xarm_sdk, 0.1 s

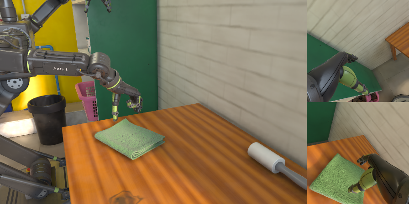R 399 -571 111, 0 0 -100, 91 40 0, 85, tips 15 -2 125, 24 99 126, 6 97 125, -10 40 66, -21 39 59. L 425 -41 461, 0 0 -100, -100 0 0, 96, tips 15 12 123, 21 -106 124, 4 -106 125, -13 -107 122, -28 -104 102. Camera 192 -1369 469, 34 87 -36, 93 -37 -2
right.set_servo_cartesian([398.9, -570.9, 111.1, 180.0, -0.2, 113.8])
right.set_gripper_position(755)
right.move_thumb(15.3, -2.3, 125.2)
right.move_index(23.7, 99.1, 125.5)
right.move_middle(6.2, 96.8, 125.2)
right.move_ring(-10.0, 40.0, 65.7)
right.move_little(-21.1, 38.8, 59.2)
left.set_servo_cartesian([424.7, -41.5, 460.6, 179.9, 0.1, -90.0])
left.set_gripper_position(850)
left.move_thumb(15.0, 12.0, 123.1)
left.move_index(21.1, -105.6, 124.2)
left.move_middle(4.0, -106.2, 125.3)
left.move_ring(-12.6, -106.9, 121.5)
left.move_little(-28.2, -104.4, 102.2)

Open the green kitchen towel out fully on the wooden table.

right.set_servo_cartesian([398.3, -571.5, 108.5, 180.0, -0.3, 114.3])
right.set_gripper_position(716)
right.move_thumb(15.3, -5.3, 124.2)
right.move_index(23.7, 98.1, 125.5)
right.move_middle(6.2, 98.8, 125.2)
right.move_ring(-10.0, 40.0, 66.7)
right.move_little(-21.1, 38.8, 60.2)
left.set_servo_cartesian([424.5, -40.9, 460.9, 179.9, 0.1, -90.0])
